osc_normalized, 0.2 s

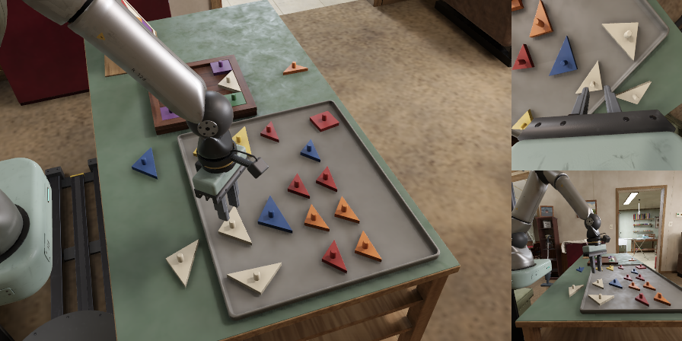R 493 -83 90, 4 -5 -100, -72 -69 0, 28. Base. Camera 395 -687 800, 18 68 -71, 95 -29 -5

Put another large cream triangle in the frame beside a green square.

[0.034, -0.244, -0.012, 0.033, 0.026, -0.096, 0.49, 0.000, 0.000, 0.000]
